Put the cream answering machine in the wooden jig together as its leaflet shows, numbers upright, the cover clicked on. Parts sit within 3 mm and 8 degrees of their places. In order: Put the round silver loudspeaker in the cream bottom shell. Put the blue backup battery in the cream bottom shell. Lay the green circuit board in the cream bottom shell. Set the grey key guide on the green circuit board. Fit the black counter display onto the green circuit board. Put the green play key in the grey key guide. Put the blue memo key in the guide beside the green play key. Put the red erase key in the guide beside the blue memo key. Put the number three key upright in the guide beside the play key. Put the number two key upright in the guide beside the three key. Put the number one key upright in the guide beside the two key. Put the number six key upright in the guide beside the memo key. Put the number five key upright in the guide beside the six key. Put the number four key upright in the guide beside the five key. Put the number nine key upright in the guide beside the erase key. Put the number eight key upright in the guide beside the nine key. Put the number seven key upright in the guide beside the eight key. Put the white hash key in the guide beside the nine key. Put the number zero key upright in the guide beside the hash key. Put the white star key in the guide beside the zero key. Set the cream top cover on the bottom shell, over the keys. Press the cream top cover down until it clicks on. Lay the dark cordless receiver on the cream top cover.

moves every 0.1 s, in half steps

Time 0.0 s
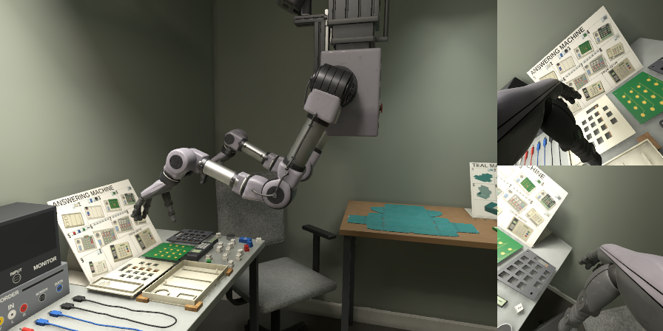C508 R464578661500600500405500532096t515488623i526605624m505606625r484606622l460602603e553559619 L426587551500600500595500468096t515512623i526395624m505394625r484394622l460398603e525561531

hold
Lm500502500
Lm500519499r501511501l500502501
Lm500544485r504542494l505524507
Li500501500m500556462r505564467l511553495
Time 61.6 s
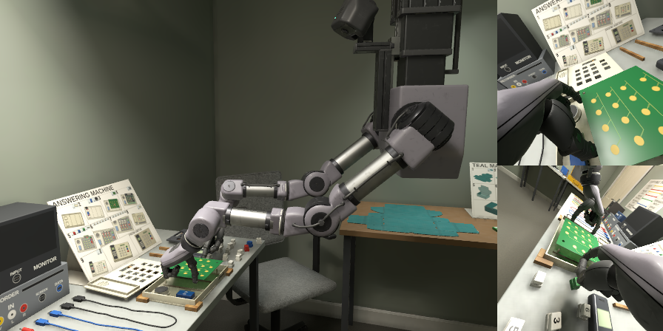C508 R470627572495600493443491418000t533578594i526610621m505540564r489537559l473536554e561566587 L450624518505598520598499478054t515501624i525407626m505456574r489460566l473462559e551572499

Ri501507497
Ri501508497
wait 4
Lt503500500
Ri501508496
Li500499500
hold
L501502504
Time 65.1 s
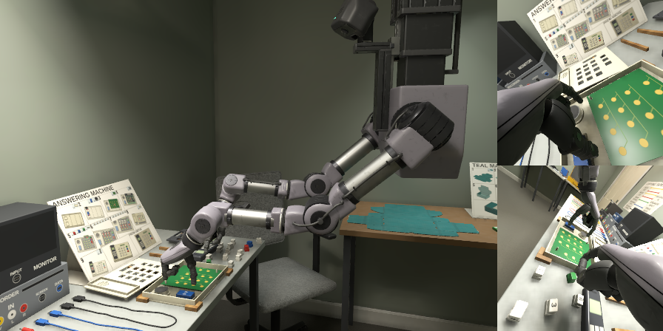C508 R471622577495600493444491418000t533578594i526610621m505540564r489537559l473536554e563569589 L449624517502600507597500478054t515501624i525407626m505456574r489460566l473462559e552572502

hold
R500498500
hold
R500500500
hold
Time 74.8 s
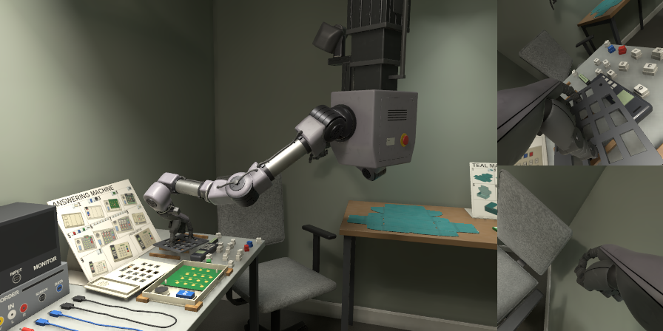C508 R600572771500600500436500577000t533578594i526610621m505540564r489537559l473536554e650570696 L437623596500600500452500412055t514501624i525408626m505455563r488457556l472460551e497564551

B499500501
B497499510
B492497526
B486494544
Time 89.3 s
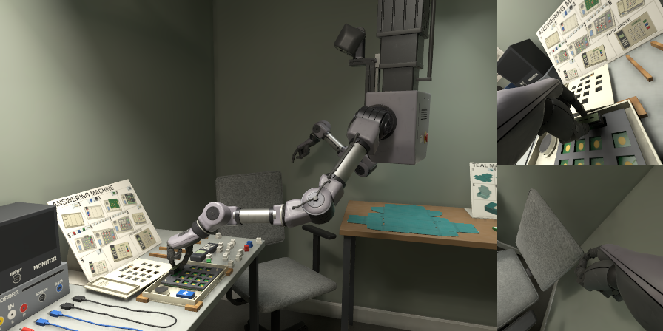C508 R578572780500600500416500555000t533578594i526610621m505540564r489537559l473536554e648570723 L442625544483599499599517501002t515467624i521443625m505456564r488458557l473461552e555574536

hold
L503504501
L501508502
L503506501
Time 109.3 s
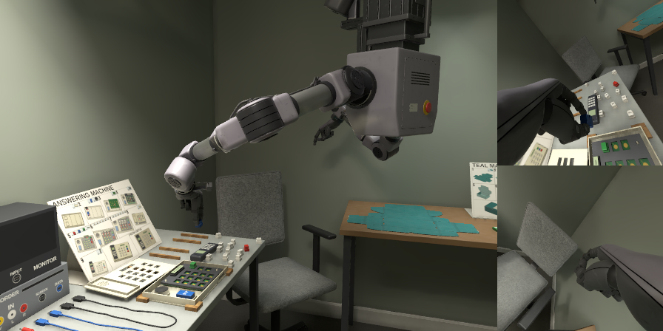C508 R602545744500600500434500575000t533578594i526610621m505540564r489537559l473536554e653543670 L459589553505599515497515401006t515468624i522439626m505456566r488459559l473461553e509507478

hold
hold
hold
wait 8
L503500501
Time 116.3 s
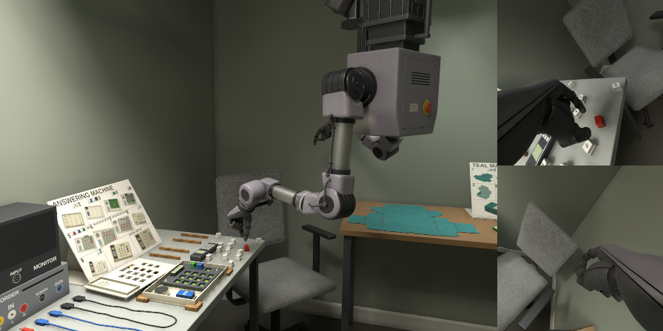C508 R602544745500600500434500575000t533578594i526610621m505540564r489537559l473536554e653543671 L496621603500600502548501413015t515474625i522432626m505456574r489460566l473462559e568570529

L512526517
hold
hold
hold
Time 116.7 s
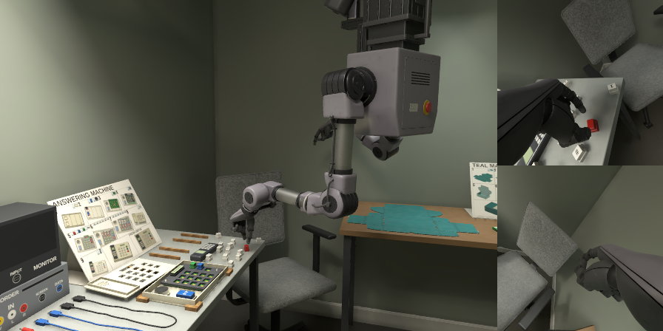C508 R602545744500600500434500575000t533578594i526610621m505540564r489537559l473536554e653543671 L498624605500600500550500414015t515474625i522432626m505456574r489460566l473462559e571570533

hold
L499514498
L501528497500498500500
L502532499
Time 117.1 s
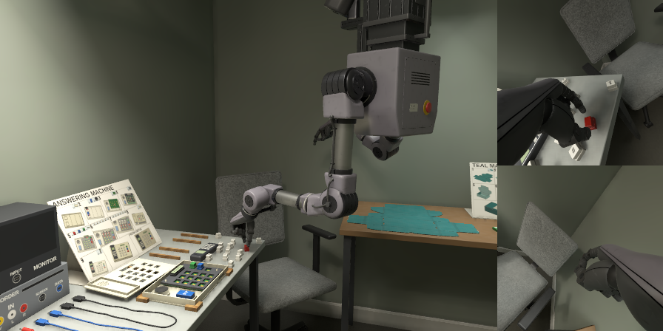C508 R602545744500600500434500575000t533578594i526610621m505540564r489537559l473536554e653543671 L498628605500600500551500414015t515474625i522432626m505456574r489460566l473462559e571570532

L500526500
L498514501
hold
hold
Lt500497500i499504500
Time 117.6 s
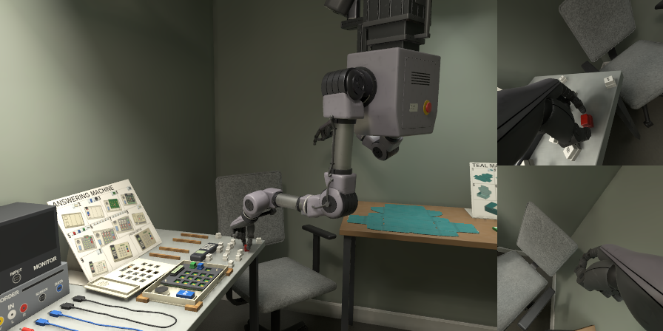C508 R602545744500600500434500575000t533578594i526610621m505540564r489537559l473536554e653543671 L498631605500600500551500414015t515474625i522432626m505456574r489460566l473462559e570570533

Lt500494500i499507500
Li499507500
Lt500495500i499508499
Lt500495500
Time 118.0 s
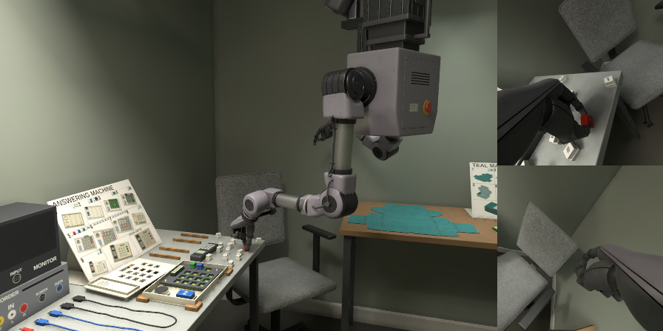C508 R602545744500600500434500575000t533578594i526610621m505540564r489537559l473536554e653543671 L498631605500600500551500414007t514470625i522439626m505456574r489460566l473462559e570570533

Lt501496499i500506498
L500496500t501493498i499507498m500500497r500500497l500500498
L500476500
L499454498m500500497r500500497l500500497
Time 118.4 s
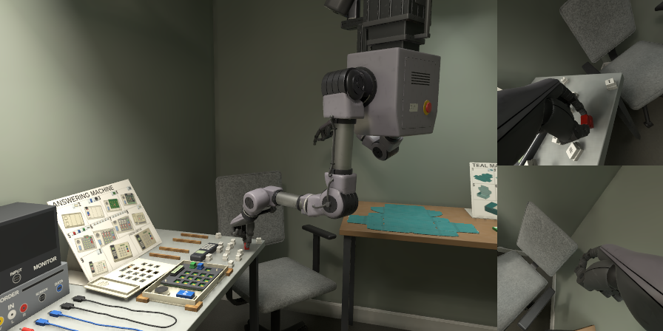C508 R602545744500600500434500575000t533578594i526610621m505540564r489537559l473536554e653543671 L498627605500600500551500414006t514469625i522440626m505456571r489460563l473462557e571570533

L493440486500504500500t501494498m500500497r500500497
L482444468503508501500
L463464439504518501500m500500497r500499498l500499498
L450486414506526500500
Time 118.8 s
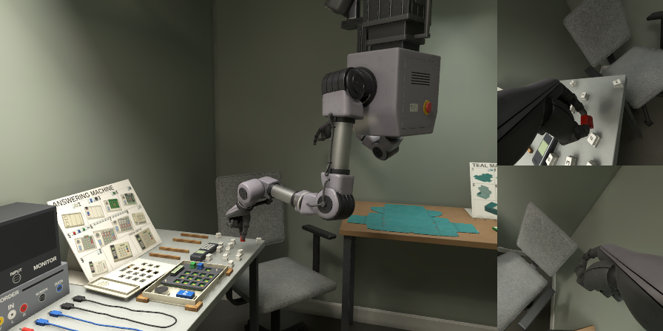C508 R602544745500600500434500575000t533578594i526610621m505540564r489537559l473536554e653543671 L493618596499600503543503410006t514469624i522440626m505456568r489459560l473462555e565569522

L441496400509530501500
L444500403508528499500t502494499m500500498r500499499l500499499
L444502401508528499500
L443500399508530499500
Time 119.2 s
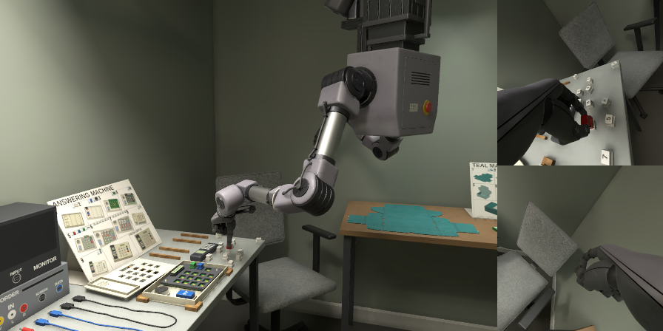C508 R602545744500600500434500575000t533578594i526610621m505540564r489537559l473536554e653543671 L481618575500600508523508403006t514469624i522440626m505456566r488458559l473461554e544556495

L442500397508530499500
L441502400508528497500
L442506404508526497500
L447512415508524497500
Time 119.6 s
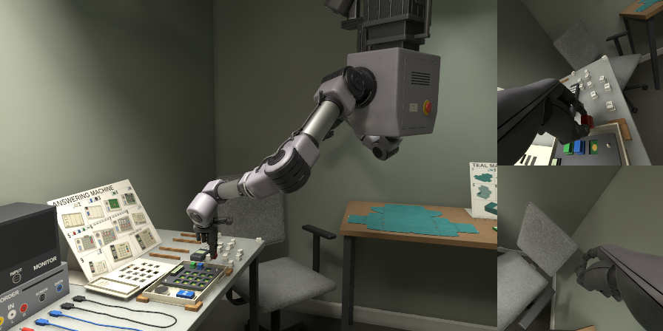C508 R602545744500600500434500575000t533578594i526610621m505540564r489537559l473536554e653543671 L469618555503599513502513401006t515469624i522440626m505456566r488458559l473461554e526538484

L466528446506516498500
L489540481
L502532499
hold
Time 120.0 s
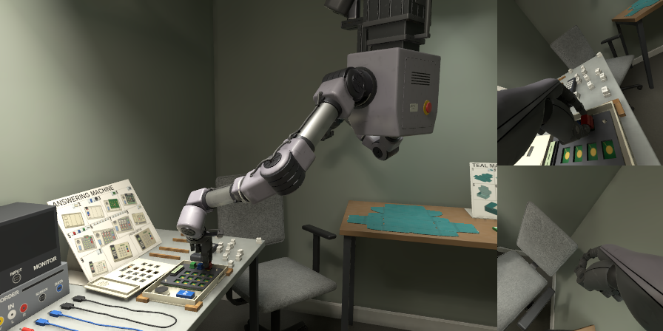C508 R602545744500600500434500575000t533578594i526610621m505540564r489537559l473536554e653543671 L467625550505599515498515401006t515469624i522440626m505456566r488458559l473461554e524540489

hold
hold
hold
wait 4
L500502500
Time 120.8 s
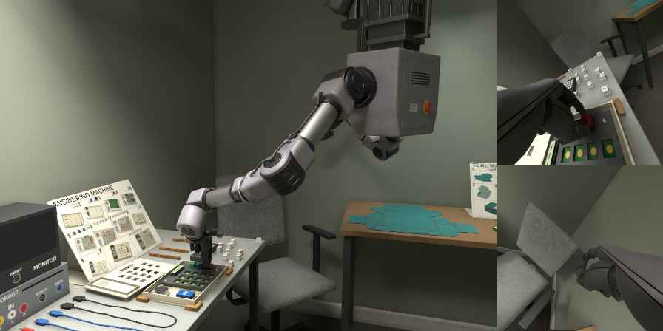C508 R602545744500600500434500575000t533578594i526610621m505540564r489537559l473536554e653543671 L466625550505599515498515401006t515469624i522440626m505456566r488458559l473461554e524540489

L501504502503502501500
L501506502
L500506500
L499504498
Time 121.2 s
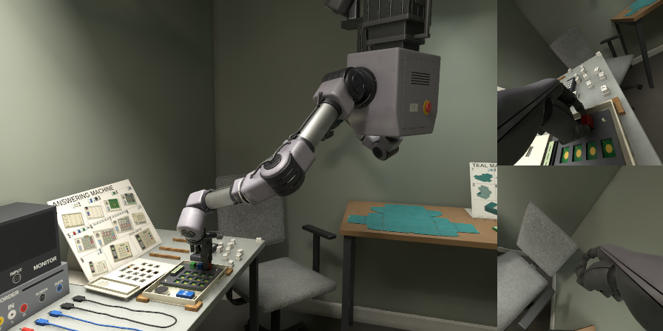C508 R602545744500600500434500575000t533578594i526610621m505540564r489537559l473536554e653543671 L466626550504599516497516401006t515469624i522440626m505456566r488458559l473461554e524541490

L499504498
L499504498
L500504500t501496499i500505498
L500504500t500499500i500502500
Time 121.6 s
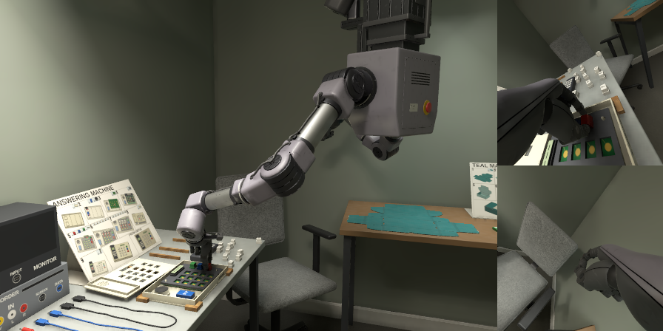C508 R602545744500600500434500575000t533578594i526610621m505540564r489537559l473536554e653543671 L466626550504599516497516401006t515470624i522440626m505456566r488458559l473461554e524542490

Lt500501500i500499500
L499500498
Lt500501500i500499500
Lt500501500i500499500
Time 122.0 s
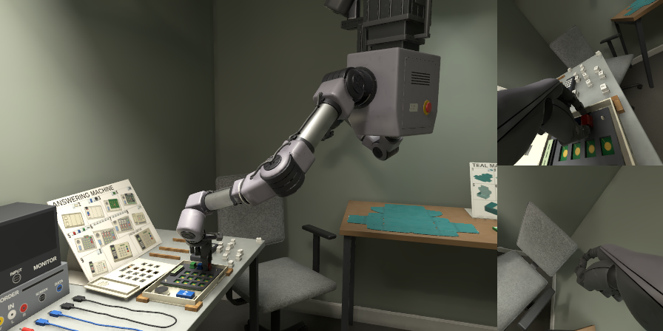C508 R602545744500600500434500575000t533578594i526610621m505540564r489537559l473536554e653543671 L466627550504599516497516401008t514471625i522438626m505456566r488458559l473461554e524542491

Lt500503500i500497500
Lt501505500i501494500m500500502r500501502l500501502
Lt501503500m500500505r500501504l500501503
Lt500501500i500497500m500500506r500501505l500501504
